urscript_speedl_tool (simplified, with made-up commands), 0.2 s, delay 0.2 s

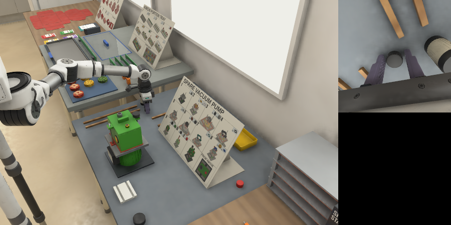R -150 938 1286, 0 100 0, -25 0 97, 39. Base. Camera 953, -2 60 80, 100 3 0

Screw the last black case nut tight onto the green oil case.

speedl(in_tool([0.000, 0.000, 0.000, 0.00, 0.00, 0.00]), a=5)
rq_move(255)
set_base([0.000, 0.000, 0.00])
